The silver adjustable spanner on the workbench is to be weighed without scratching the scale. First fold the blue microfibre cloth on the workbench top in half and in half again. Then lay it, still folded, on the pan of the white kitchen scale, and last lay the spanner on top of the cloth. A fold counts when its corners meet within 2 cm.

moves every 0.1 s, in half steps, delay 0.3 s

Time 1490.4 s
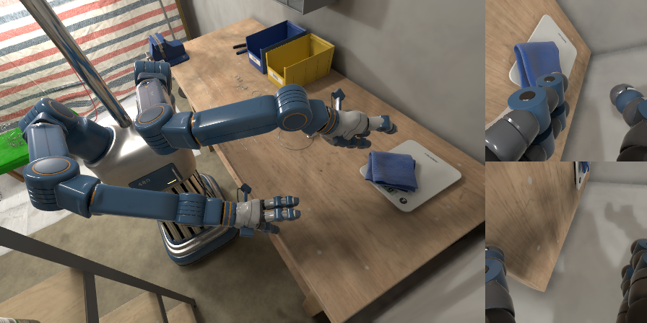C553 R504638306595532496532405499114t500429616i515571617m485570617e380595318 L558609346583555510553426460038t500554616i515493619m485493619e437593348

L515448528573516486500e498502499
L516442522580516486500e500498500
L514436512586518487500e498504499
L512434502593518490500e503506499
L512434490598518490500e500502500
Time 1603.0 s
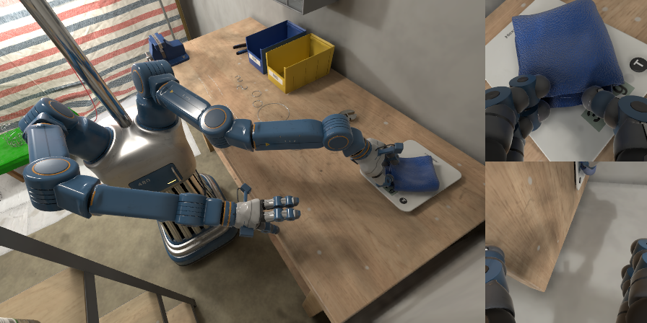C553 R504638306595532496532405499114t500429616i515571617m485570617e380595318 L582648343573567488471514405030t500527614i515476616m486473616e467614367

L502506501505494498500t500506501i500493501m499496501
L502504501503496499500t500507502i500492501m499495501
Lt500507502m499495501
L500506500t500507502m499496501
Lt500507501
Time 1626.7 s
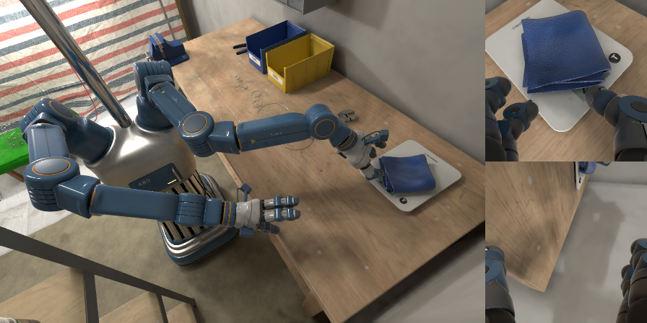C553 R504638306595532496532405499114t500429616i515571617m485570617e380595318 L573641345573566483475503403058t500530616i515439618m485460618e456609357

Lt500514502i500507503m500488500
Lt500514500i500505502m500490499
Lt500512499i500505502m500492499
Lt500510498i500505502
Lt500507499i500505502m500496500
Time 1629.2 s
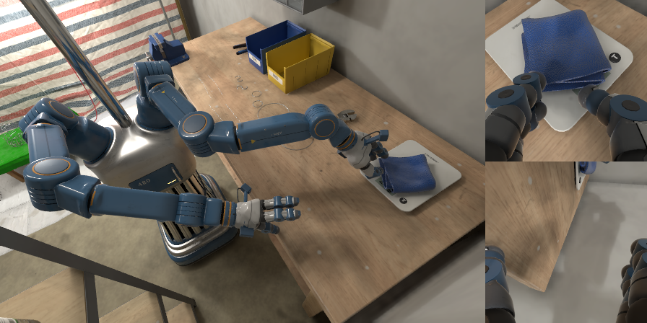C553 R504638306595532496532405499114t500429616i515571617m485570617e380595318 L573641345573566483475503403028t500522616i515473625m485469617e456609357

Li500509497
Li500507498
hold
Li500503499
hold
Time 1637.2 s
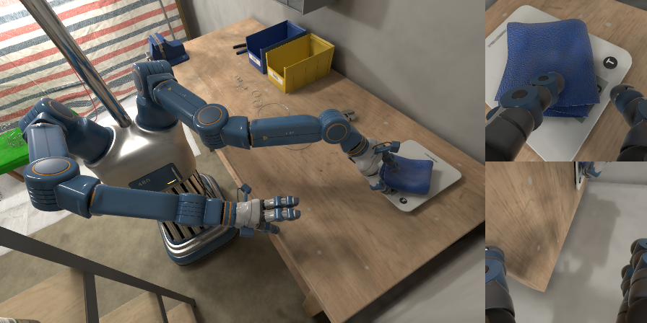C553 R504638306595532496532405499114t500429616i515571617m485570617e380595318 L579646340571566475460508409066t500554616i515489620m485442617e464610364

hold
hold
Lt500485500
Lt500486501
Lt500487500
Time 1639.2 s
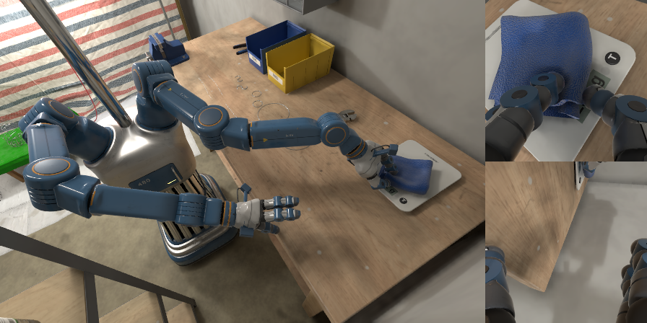C553 R504638306595532496532405499114t500429616i515571617m485570617e380595318 L579648340571566475460508409039t500527616i515489620m486441617e464611364

Lt500498500
Lt500494501
hold
Lt500494501
Lt500494501
Lt500494500
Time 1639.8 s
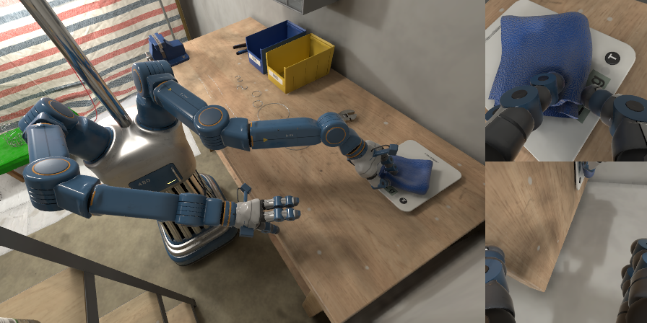C553 R504638306595532496532405499114t500429616i515571617m485570617e380595318 L579648340571566475460508409036t500524617i515489620m486441617e464611364

Lt500492499
Lt500492498
hold
hold
Lt500497499
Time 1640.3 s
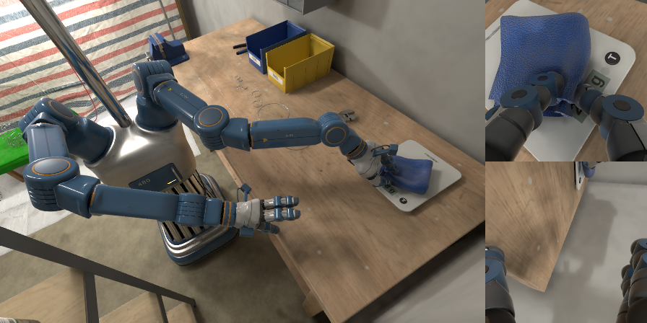C553 R504638306595532496532405499114t500429616i515571617m485570617e380595318 L579648340571566475460508409029t500516617i515488621m486441617e464611364

hold
hold
hold
hold
hold
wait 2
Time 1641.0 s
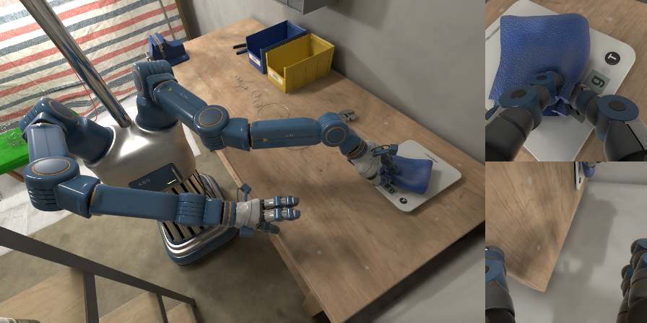C553 R504638306595532496532405499114t500429616i515571617m485570617e380595318 L579648340571566475460508409027t500514617i515487621m486441617e464611364

hold
Lm499497500
hold
hold
Lm499497500
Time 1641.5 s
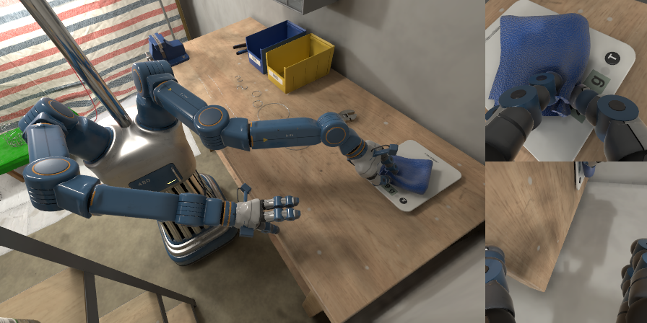C553 R504638306595532496532405499114t500429616i515571617m485570617e380595318 L579648340571566475460508409027t500514617i515487621m486441617e464611364

Lm499497500
hold
Lm499498500
hold
hold
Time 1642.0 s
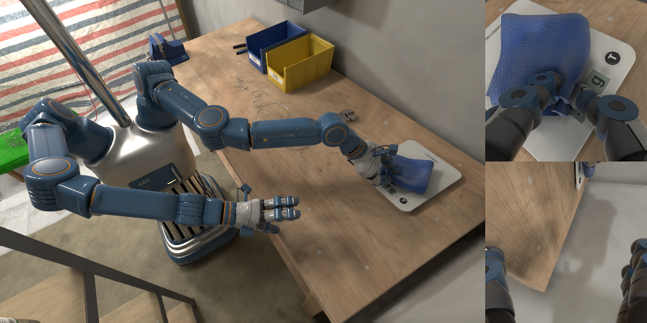C553 R504638306595532496532405499114t500429616i515571617m485570617e380595318 L579649340571566475460508409029t500514617i516487621m485437617e464611364

L499498502505502498500
L499498502512502499500
L500498500512502502500
L500496500512500502500
L499494502513500500500
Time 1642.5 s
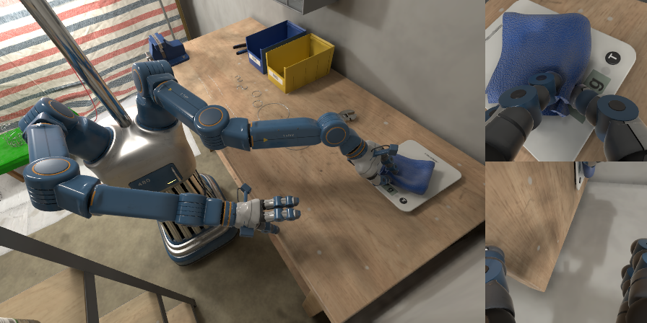C553 R504638306595532496532405499114t500429616i515571617m485570617e380595318 L579648340571566476459511409030t500514617i516487621m485435617e464611364

L499496502512502499500
L499498502507502499500
hold
hold
hold
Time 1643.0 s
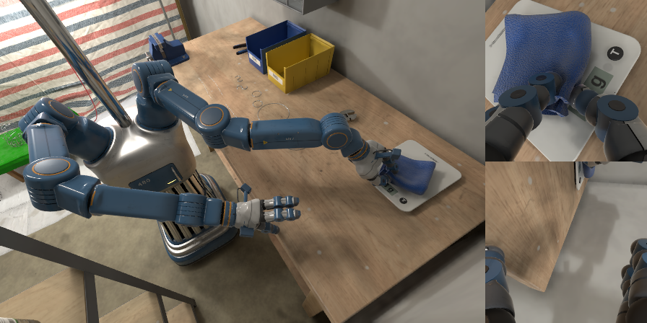C553 R504638306595532496532405499114t500429616i515571617m485570617e380595318 L579648340570569483458521412030t500514617i516487621m485435617e466611365

Lm500508502
hold
hold
Lm500506500
hold
Lm500504500
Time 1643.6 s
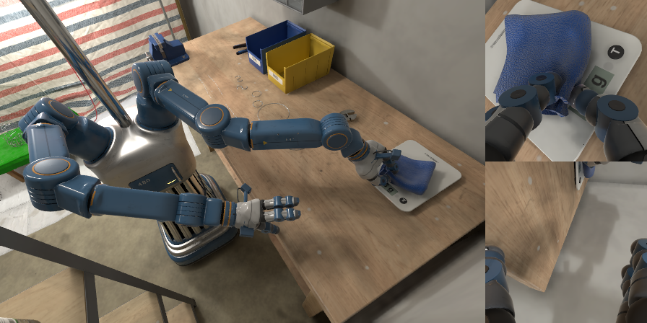C553 R504638306595532496532405499114t500429616i515571617m485570617e380595318 L579648340570569483458521412027t500514617i516487621m485440619e465611365

Lm500504499
hold
Lm500504499
Lm500503499
hold
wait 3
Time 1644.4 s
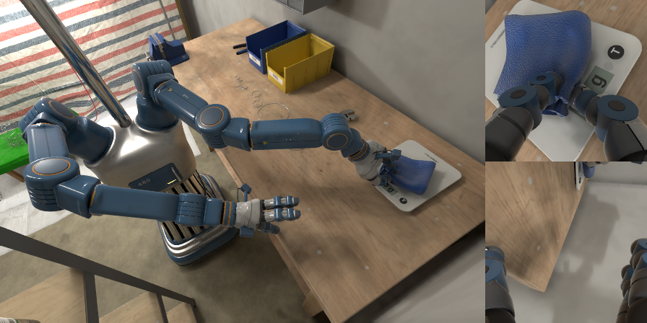C553 R504638306595532496532405499114t500429616i515571617m485570617e380595318 L579648340570569483458521412022t500514617i516487621m485450617e465611365

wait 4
L500500500499504502500
L502500501496508503500
L502498501495510502500
L501498503495510502500
L499498502496508503500
L500498500497508501500
L500500500497506501500
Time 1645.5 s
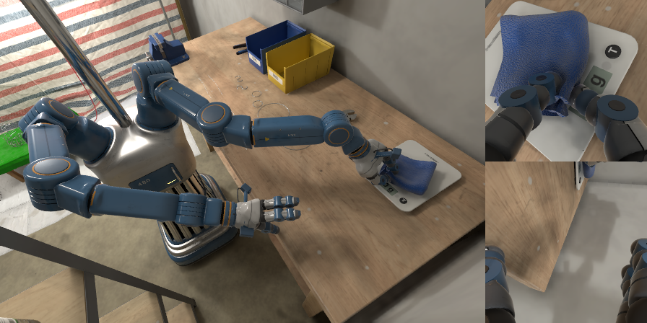C553 R504638306595532496532405499114t500429616i515571617m485570617e380595318 L580648340568570477452518414022t500514617i516487621m485450617e467609366

hold
hold
hold
Lm500510500
hold
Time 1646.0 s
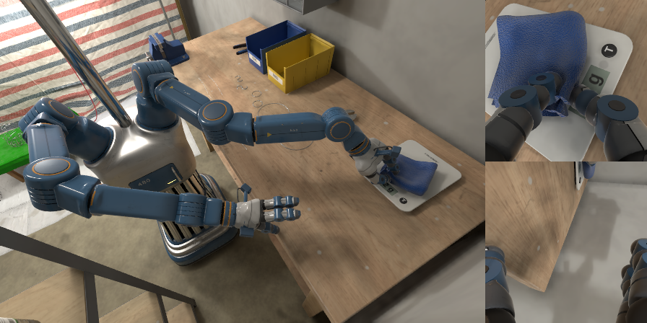C553 R504638306595532496532405499114t500429616i515571617m485570617e380595318 L580648340566570473449516416022t500514617i516487621m485450617e467609367

Lm500510500
Lm500507500
hold
hold
hold
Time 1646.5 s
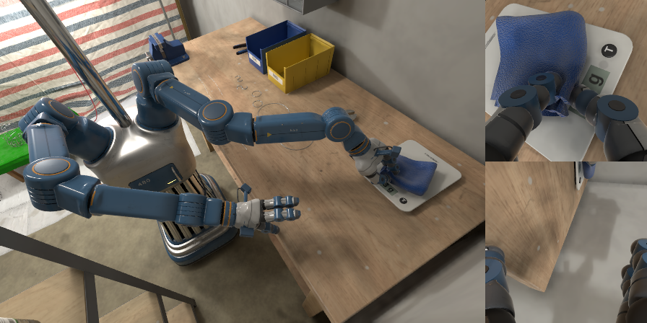C553 R504638306595532496532405499114t500429616i515571617m485570617e380595318 L580648340566570473449516416018t500514617i516487621m485459617e467609367

hold
hold
hold
hold
hold
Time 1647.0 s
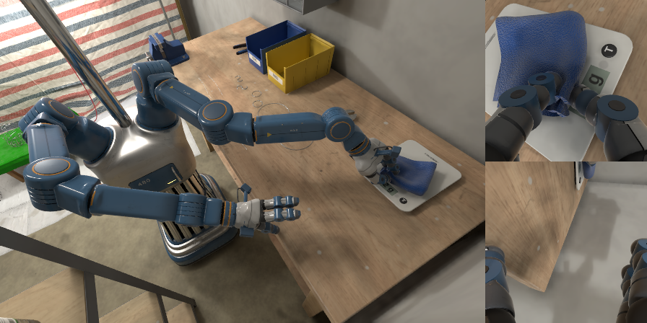C553 R504638306595532496532405499114t500429616i515571617m485570617e380595318 L580648340566570473449516416017t500514617i516487621m485461617e467609367

hold
hold
L500500500496500503500
L500500500492500503500
L499500502489498503500
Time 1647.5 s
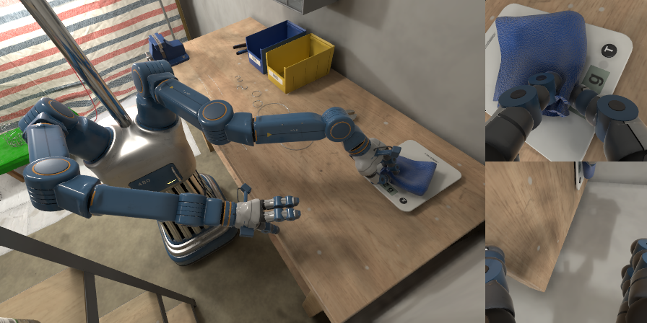C553 R504638306595532496532405499114t500429616i515571617m485570617e380595318 L580648340566570473449516416017t500514617i516487621m485461617e467609367

L499500502491498504500
L500500500491500504500
L500500500491500504500
L499500502494498503500
hold
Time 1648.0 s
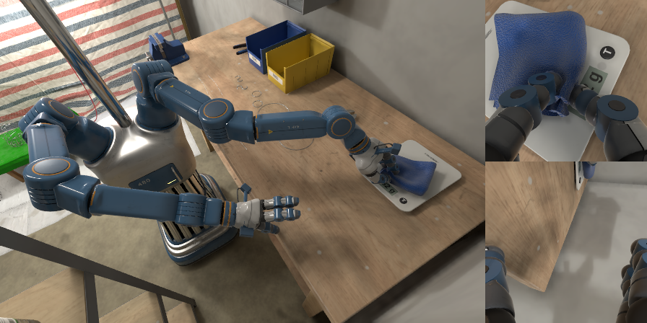C553 R504638306595532496532405499114t500429616i515571617m485570617e380595318 L580648340564570468449507414017t500514617i516487621m486461617e468608368

L500502500
hold
Lm498495500
hold
hold
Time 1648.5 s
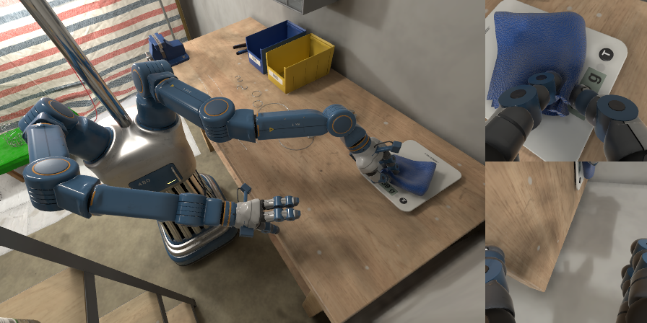C553 R504638306595532496532405499114t500429616i515571617m485570617e380595318 L580648340563570467450504414017t500514617i516487621m486461617e468607368

hold
hold
hold
hold
hold
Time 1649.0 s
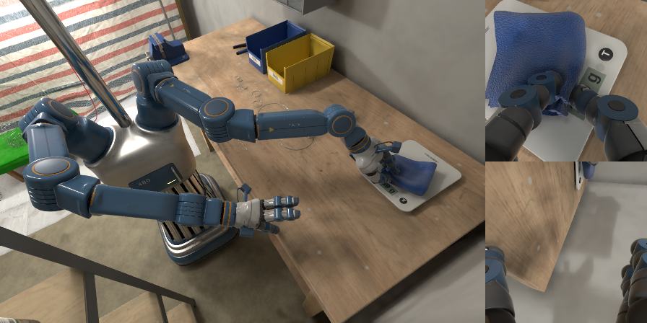C553 R504638306595532496532405499114t500429616i515571617m485570617e380595318 L580648340563570467450504414018t500514617i516487621m486458617e468607368

hold
hold
Lm498493500
hold
hold
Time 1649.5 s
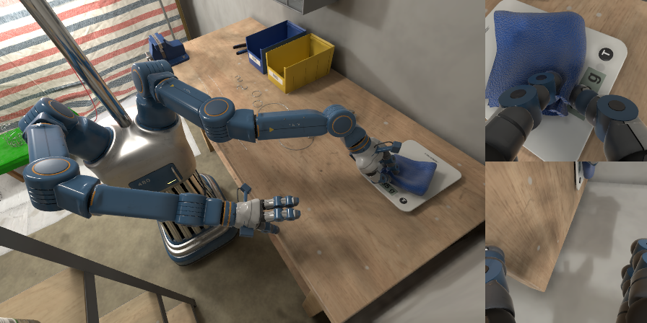C553 R504638306595532496532405499114t500429616i515571617m485570617e380595318 L580648340563570467450504414019t500514617i516487621m486458617e468607368

hold
hold
hold
hold
hold
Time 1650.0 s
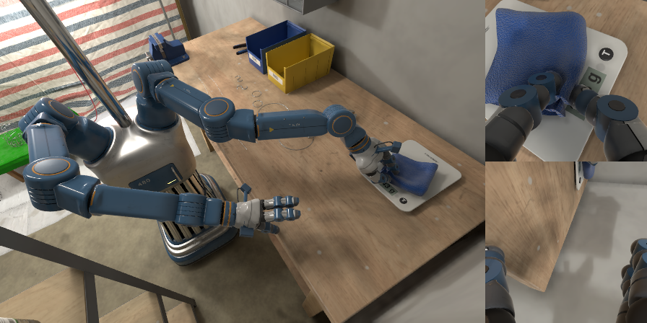C553 R504638306595532496532405499114t500429616i515571617m485570617e380595318 L580648340563570467450504414021t500514617i516487621m486452617e468608368

hold
Lm498493500
hold
hold
hold
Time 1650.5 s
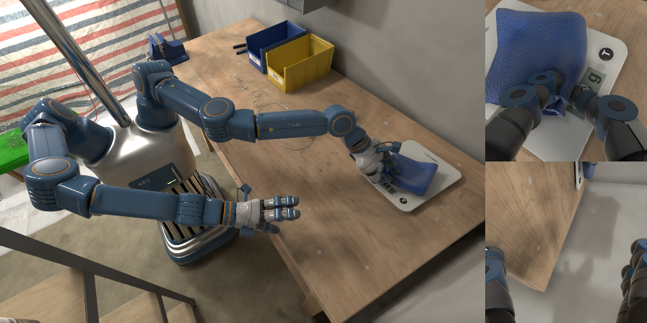C553 R504638306595532496532405499114t500429616i515571617m485570617e380595318 L580648340563570467450504414022t500514617i516487621m486451617e468608368

Lm499497500
hold
hold
hold
hold
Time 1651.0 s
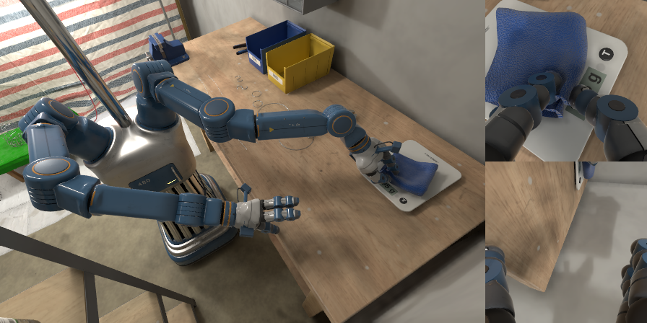C553 R504638306595532496532405499114t500429616i515571617m485570617e380595318 L580648340563570467450504414024t500514617i516487621m486446617e468608368

Lm499495500
hold
hold
Lm499496500
hold
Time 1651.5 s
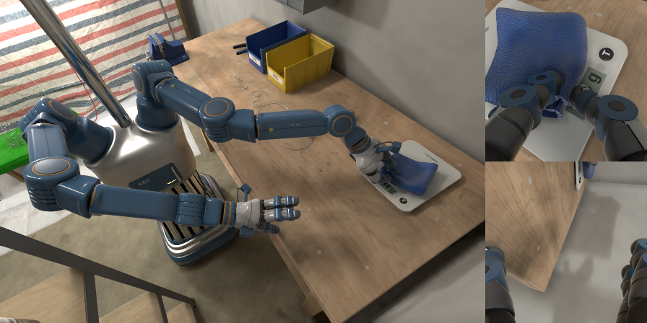C553 R504638306595532496532405499114t500429616i515571617m485570617e380595318 L580648340563570467450504414025t500514617i516487621m486444617e468608368

hold
hold
hold
hold
Lt500506500
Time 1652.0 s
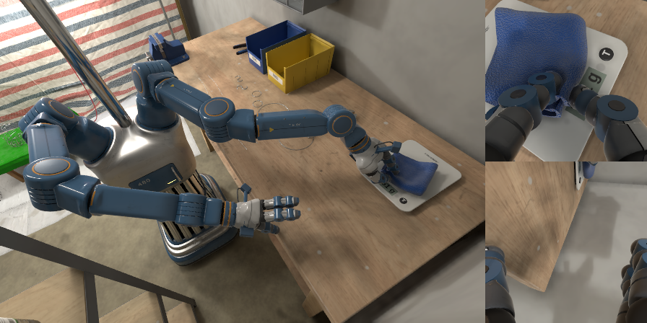C553 R504638306595532496532405499114t500429616i515571617m485570617e380595318 L580648340563570467450504414027t500513617i516487621m486441618e468608368

hold
Lt500506500
Lt500506499
Lt500506499
Lt500506499
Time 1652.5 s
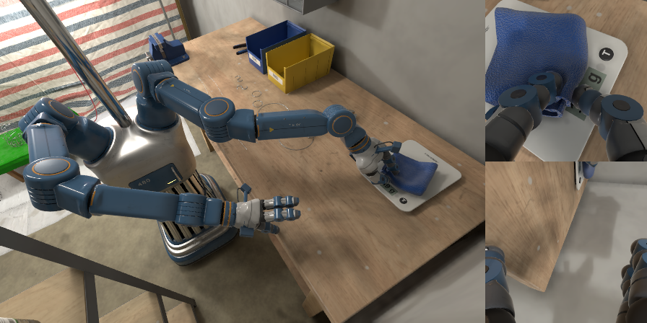C553 R504638306595532496532405499114t500429616i515571617m485570617e380595318 L580648340563570467450504414031t500518617i516488621m486441618e468608368

Lt500507500
Lt500508500
Lt500507500
hold
hold
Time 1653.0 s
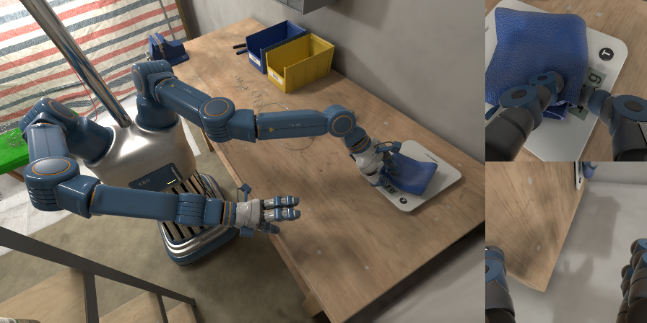C553 R504638306595532496532405499114t500429616i515571617m485570617e380595318 L580648340563570467450504414039t500527616i515488621m486441618e468608368

hold
Lt500511500
Lt500517502
Lt500517502
Lt500516500
Lt500513499
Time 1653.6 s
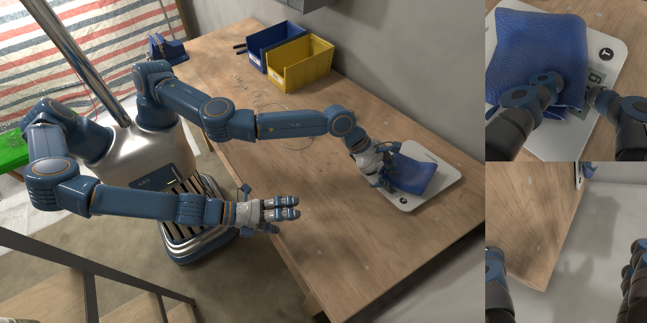C553 R504638306595532496532405499114t500429616i515571617m485570617e380595318 L580648340563570467450504414048t500535616i515488621m486441618e468608368

hold
Lt500506499
Lt500503499
hold
hold
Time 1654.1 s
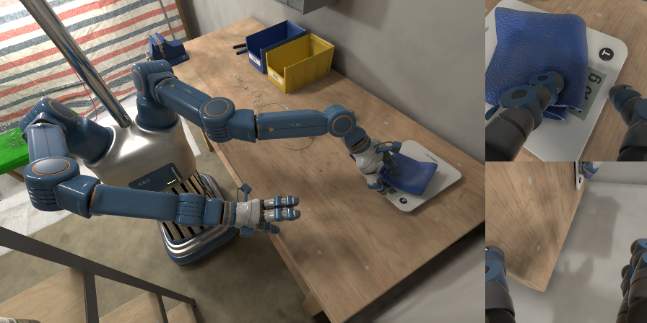C553 R504638306595532496532405499114t500429616i515571617m485570617e380595318 L580648340563570467450504414068t500555617i515488621m486441618e468608368

L499494502
L499490502
L496488507
L492490511
L490490515
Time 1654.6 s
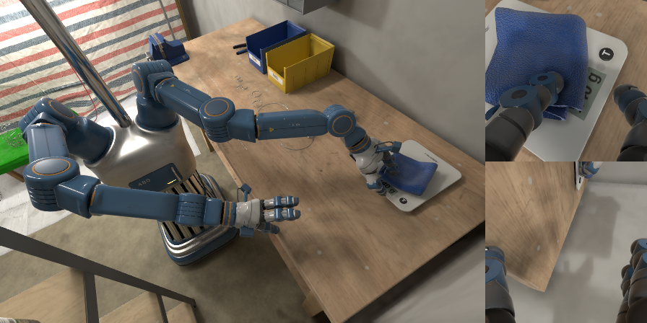C553 R504638306595532496532405499114t500429616i515571617m485570617e380595318 L580647340563570467450504414070t500557616i515489621m486440618e468607368

L488488519e486500488
L484486526
L480486530
L478486534
L480486534
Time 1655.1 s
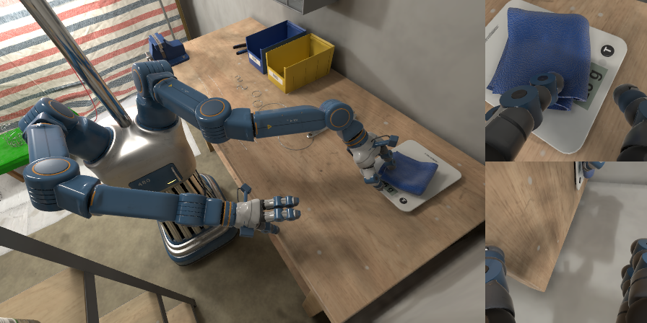C553 R504638306595532496532405499114t500429616i515571617m485570617e380595318 L577645344563570466450504414070t500557616i515489620m485440617e465606365

L481488531
L484488526
L492492516
hold
L499500502
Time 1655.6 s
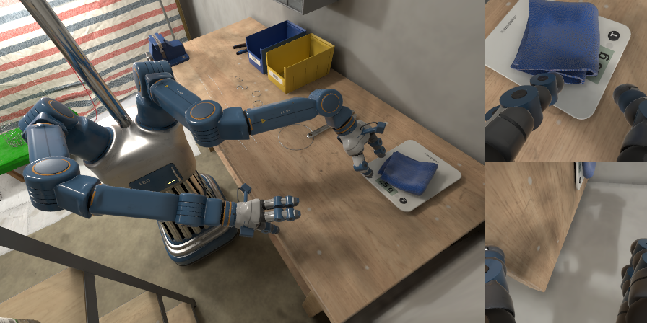C553 R504638306595532496532405499114t500429616i515571617m485570617e380595318 L572641353563570466449504414070t500557616i515489620m485440617e460603361

hold
L497496501t500497500i500494500m500503500
L488480505t500492500i500486497m500508500
L478462511497500501500t500488500m500512500
L476454515489492503500t500488500m500512500
L481456515483484507500t500488500m500512500
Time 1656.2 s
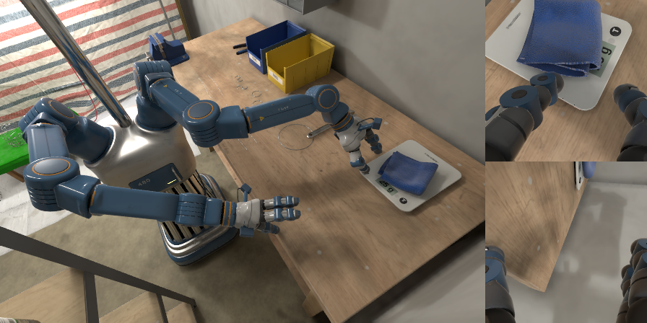C553 R504638306595532496532405499114t500429616i515571617m485570617e380595318 L571640354563570466450504414069t500556616i515488620m485441617e459601360

L491470513477480508500t500488500m500512500
L498486508475478509500t500488500m500512500
L503494506475478509500t500488500m500512500
L503494506475478509500t500489500m500512500
L505494507472476510500t500494500m500512500e503492504
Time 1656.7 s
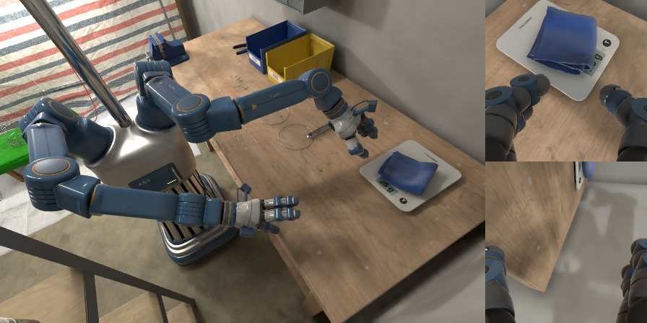C553 R504638306595532496532405499114t500429616i515571617m485570617e380595318 L566630358564568464460489409051t500540616i515475617m485457618e456594359

L503496506472476510500t500495500m500506500
L503498506475478509500m500506500
L504496505475478509500t500498499i500501499m500501499
L504494505472478510500t500499500i500499500m500503500
L503494506472478510500i500499500
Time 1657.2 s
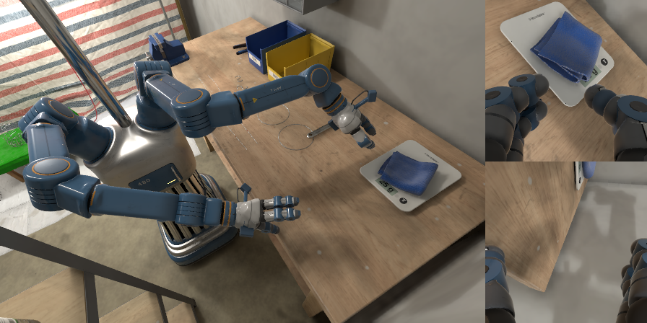C553 R504638306595532496532405499114t500429616i515571617m485570617e380595318 L567629359566565462483463409033t500528616i515475617m485471618e457591360

L505496507475476509500
L505496507475476509500
L503496506474478511500
L503494506473478508500
L503496506473476508500
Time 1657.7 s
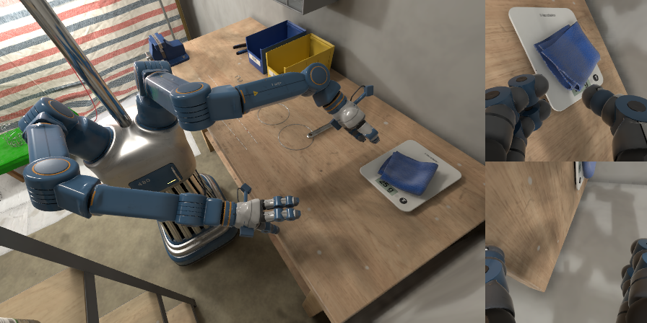C553 R504638306595532496532405499114t500429616i515571617m485570617e380595318 L569628361569561460506441420030t500527616i515475617m485474618e458586361

L503496506475476509500
L503496506474478511500
L503496506474478511500
L505496507473478508500
L506496505473478508500e500492504
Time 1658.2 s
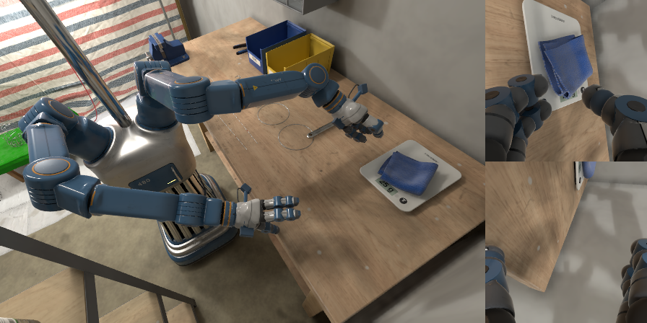C553 R504638306595532496532405499114t500429616i515571617m485570617e380595318 L570627362572557461528424441030t500527616i515474617m485474618e458582363

L506498505474478511500e502494505
L506498505474478511500
L506500505472480510500
L506502505471480512500
L509502505471480512500
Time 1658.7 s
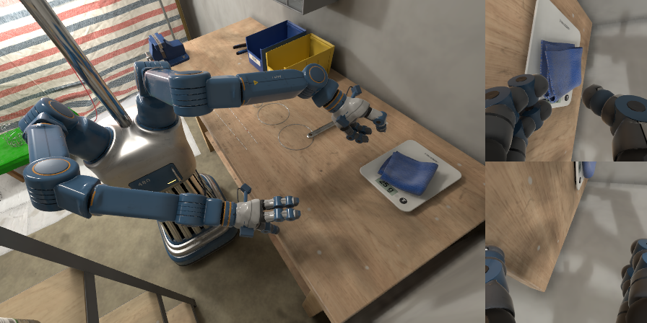C553 R504638306595532496532405499114t500429616i515571617m485570617e380595318 L572627363575555462545416469030t500527616i515474617m485474618e458579364

L510504503471482512500
L508504502469482511500
L510504503469482511500
L510506503471484512500
L510506503471484512500
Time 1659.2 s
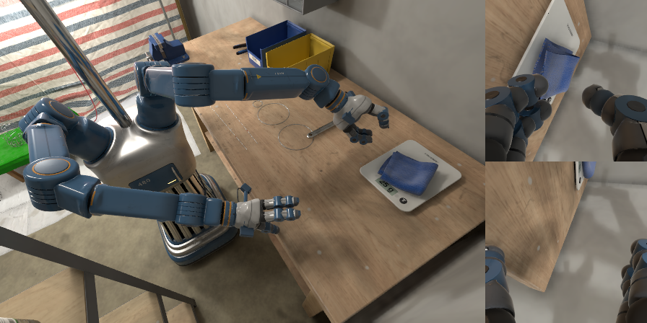C553 R504638306595532496532405499114t500429616i515571617m485570617e380595318 L574628364576552461557418502030t500527616i515474617m485474618e461576368

L510506503469482511500
L510506503470482509500
L510506503472484510500
L509506505471484512500
L509506505468482513500
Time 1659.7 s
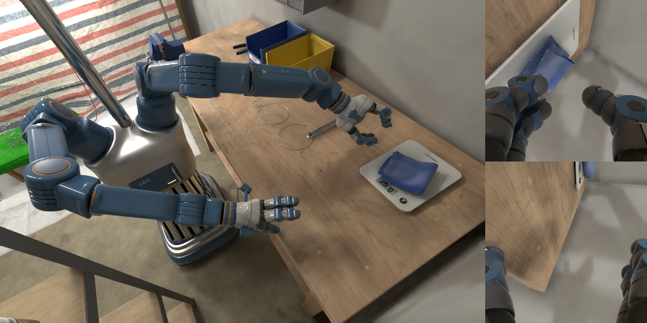C553 R504638306595532496532405499114t500429616i515571617m485570617e380595318 L577630365577549459562430534030t500527616i515474617m485474618e465575372

L510506503469482511500
L510506503471484512500
L510506503471484512500
L511504506469482511500
L510504503469482511500
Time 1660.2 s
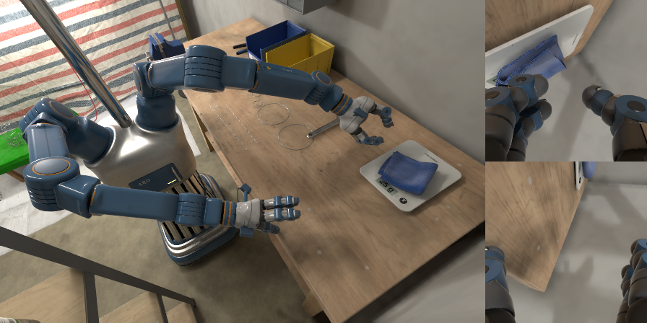C553 R504638306595532496532405499114t500429616i515571617m485570617e380595318 L580632365579546459561450562030t500527616i515474617m485474618e468574377

L510506503471484512500
L510508503471484512500
L510508503471482512500
L510512503472484510500
L508524502477488508500e509520500
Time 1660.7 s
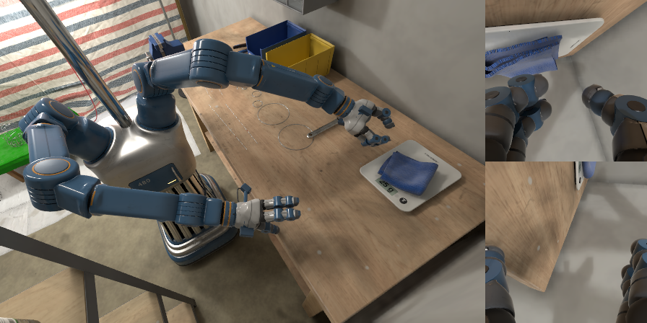C553 R504638306595532496532405499114t500429616i515571617m485570617e380595318 L583633366580543459554477581030t500527616i515474617m485474618e471574381

L504536502484490505500
L502538501492494503500
L500534500
L499518502
L499506502
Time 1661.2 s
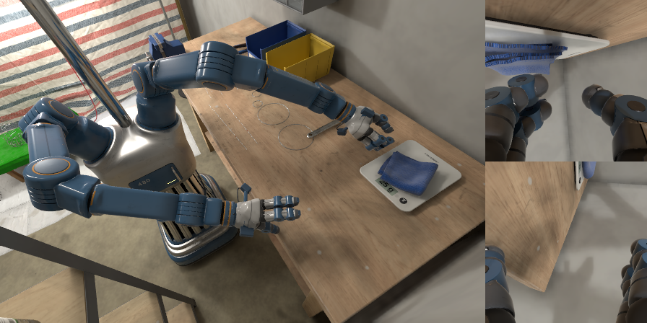C553 R504638306595532496532405499114t500429616i515571617m485570617e380595318 L585640367582541461544499590030t500527616i515474617m485474618e474579381

hold
hold
L504498502500508500500
L507498504500516500500
L511500508498524499500
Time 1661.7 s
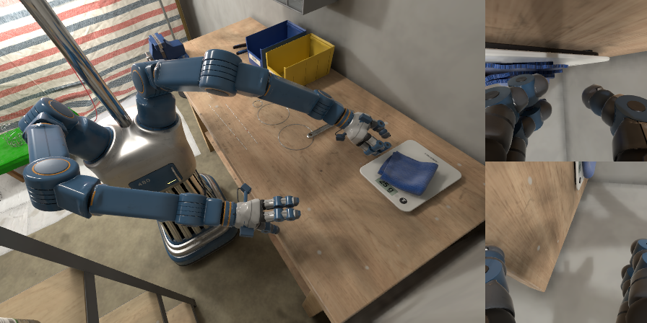C553 R504638306595532496532405499114t500429616i515571617m485570617e380595318 L585644367582541461543499590030t500527616i515474617m485474618e474581381

L513500509498530499500
L515500510500534500500
L515500510499536502500
L513500509499534502500
L513500509500528500500
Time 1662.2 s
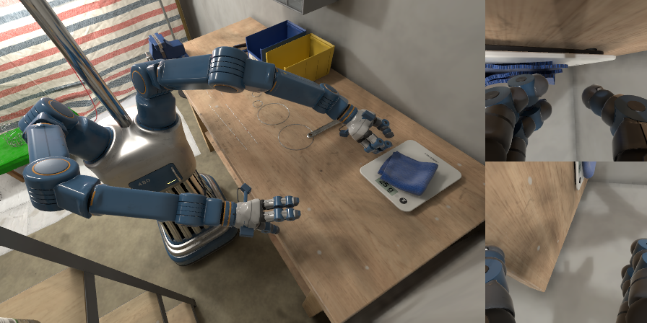C553 R504638306595532496532405499114t500429616i515571617m485570617e380595318 L588644368573541445560500580030t500527616i515474617m485474618e481586391

L510500507498522499500
L506500505498516499500
L501500503500508500500
hold
hold
